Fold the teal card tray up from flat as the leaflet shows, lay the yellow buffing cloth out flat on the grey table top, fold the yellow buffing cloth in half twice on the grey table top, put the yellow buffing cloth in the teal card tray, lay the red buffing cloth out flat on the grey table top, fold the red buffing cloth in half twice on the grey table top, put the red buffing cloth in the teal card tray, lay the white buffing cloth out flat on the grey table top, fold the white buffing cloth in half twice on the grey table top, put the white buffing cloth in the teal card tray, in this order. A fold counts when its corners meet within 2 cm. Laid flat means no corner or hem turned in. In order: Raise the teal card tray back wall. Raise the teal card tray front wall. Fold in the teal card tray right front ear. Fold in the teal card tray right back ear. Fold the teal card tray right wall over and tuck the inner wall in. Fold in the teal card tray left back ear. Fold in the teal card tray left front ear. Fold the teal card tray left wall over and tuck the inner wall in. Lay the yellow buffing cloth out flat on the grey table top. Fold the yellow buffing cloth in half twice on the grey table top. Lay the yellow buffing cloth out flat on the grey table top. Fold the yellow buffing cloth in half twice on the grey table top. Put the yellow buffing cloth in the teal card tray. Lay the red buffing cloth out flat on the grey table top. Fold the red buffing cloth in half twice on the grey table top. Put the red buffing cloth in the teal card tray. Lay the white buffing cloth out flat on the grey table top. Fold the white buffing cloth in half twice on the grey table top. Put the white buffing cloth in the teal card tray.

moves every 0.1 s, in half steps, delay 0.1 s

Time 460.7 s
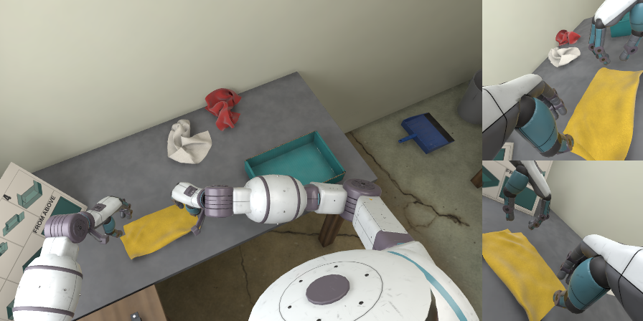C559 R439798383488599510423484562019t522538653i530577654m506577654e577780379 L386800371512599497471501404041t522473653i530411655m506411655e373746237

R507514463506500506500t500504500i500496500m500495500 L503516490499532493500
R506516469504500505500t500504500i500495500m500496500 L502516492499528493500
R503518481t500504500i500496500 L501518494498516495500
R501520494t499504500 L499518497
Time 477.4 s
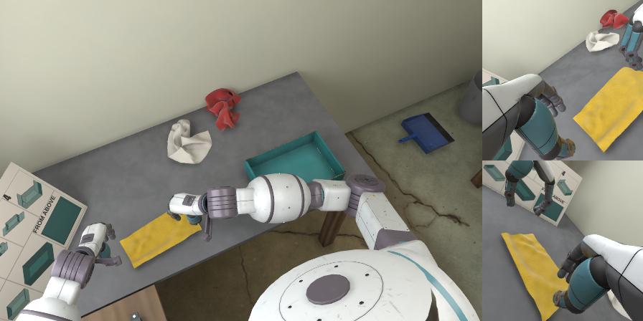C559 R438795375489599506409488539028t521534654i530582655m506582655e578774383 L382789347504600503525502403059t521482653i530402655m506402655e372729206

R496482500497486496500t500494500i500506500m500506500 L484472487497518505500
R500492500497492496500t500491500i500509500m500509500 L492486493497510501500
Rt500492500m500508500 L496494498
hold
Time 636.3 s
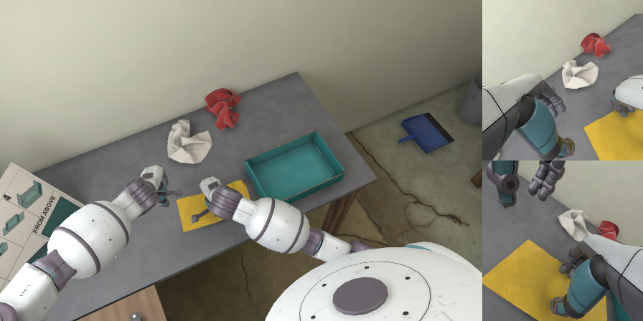C559 R459811395500600501460499592051t522522654i530594654m506594654e576788335 L421786394508600502525500403056t521480653i530404654m506404654e375691270

R500502496502472501500
R500504496500472500500
R502504496499470502500t499498499
R502502496499470502500
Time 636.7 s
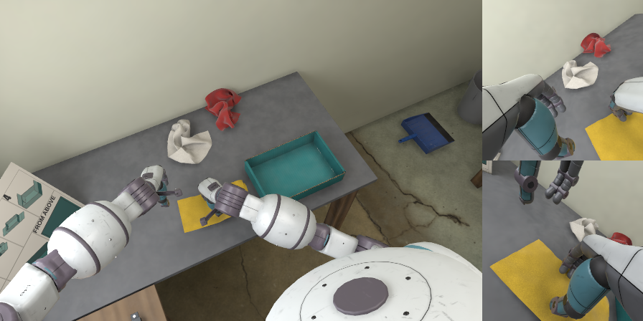C559 R459811394500600501445499583051t523523654i530594654m506594654e580787338 L421786393508600502525500403056t521480653i530404654m506404654e375691270

R502502496499470502500t498497499
R500502496500470500500t498498500
R500500496500472500500
R500502496499472502500
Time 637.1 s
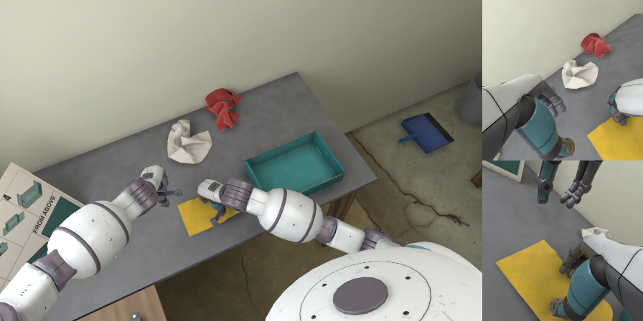C559 R459811393500600501428499569053t522521652i530594654m506594654e585784343 L421786394508600502525500403056t521480653i530404654m506404654e375691270

R500502496499470502500t500504500i500498500m500499500
R500502496499470502500t500506500i500497500
R501502498499472502500i500497500m500498500
R500502496497472501500
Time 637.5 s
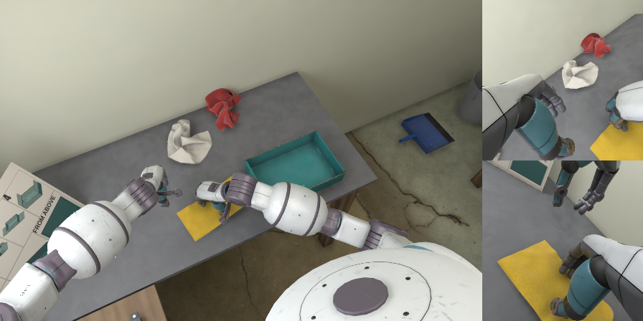C559 R458811392499600501415499552049t522523653i530592654m506593654e589780348 L421786393508600502525500403056t521480653i530404654m506404654e375691270

R501504494498470499500t500497500i500503500m500502500
R501502494500470500500t499495500
R502502492499472502500t499494501
R503502490499472502500t499495501
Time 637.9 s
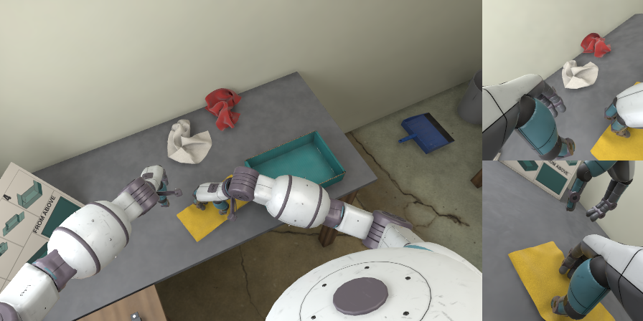C559 R459811390500600501405499531050t522523653i530593654m506594654e593775355 L421786394508600502525500403056t521480653i530404654m506404654e375691270

R502502488500470500500
R505504487500470500500
R505504487497472501500
R503502486497472501500
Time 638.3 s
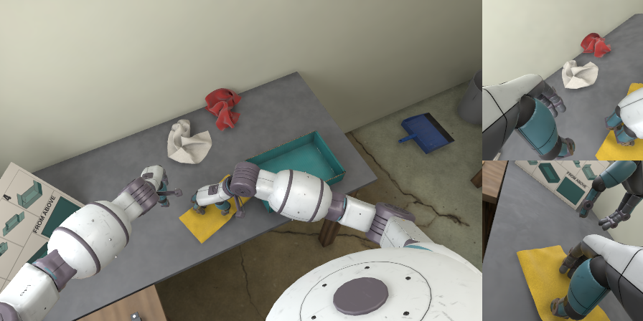C559 R459811388499600501401499513053t521521653i530594654m506595654e594773358 L421786393508600502525500403056t521480653i530404654m506404654e375691270

R503502486497470501500
R503502486500470500500t501499500
R503502486500472500500
R504502484497472501500t501500500
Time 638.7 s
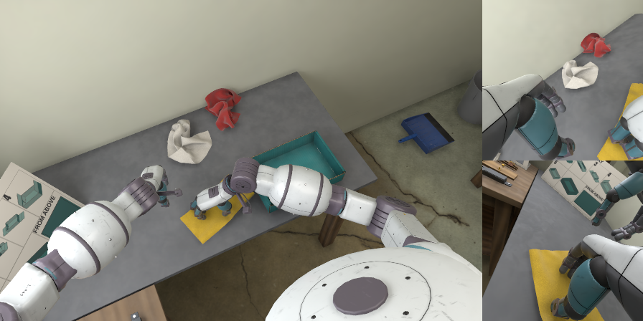C559 R460811385499600501400499491054t520520653i530594654m506595654e594769362 L421786394508600502525500403056t521480653i530404654m506404654e375691270

R503502486497472501500t502500500
R503502486498472499500t502501500
R503502486500472500500
R502502488499474502500
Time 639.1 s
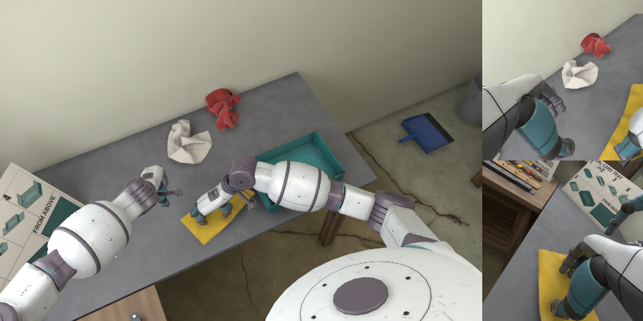C559 R461811381500600501405500469054t521520653i530594654m506595654e593766366 L421786394507600502525500403056t521480653i530404654m506404654e375691270

R501502489497480501500
R499502493498488499500t501501500
R500502496498494499500t501502500
hold
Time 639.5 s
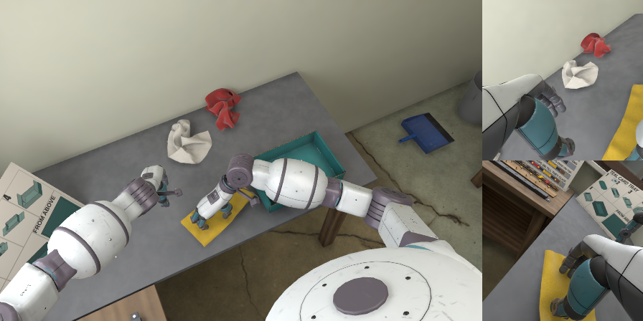C559 R461811380499600500410500457054t521520653i530594654m506595654e591765367 L421786394508600502525500403056t521480653i530404654m506404654e375691270

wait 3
Rt501502500
hold
hold
R500502500501500498500
R498504499504500497500
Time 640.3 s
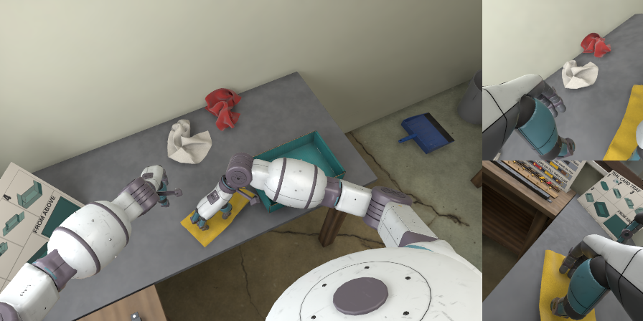C559 R461811379500600500410500456052t522522653i530594654m506595654e591765367 L421786394508600502525500403056t521480653i530404654m506404654e375691270

hold
R500504500501500498500t499500500
Rt499499500i500501501
hold
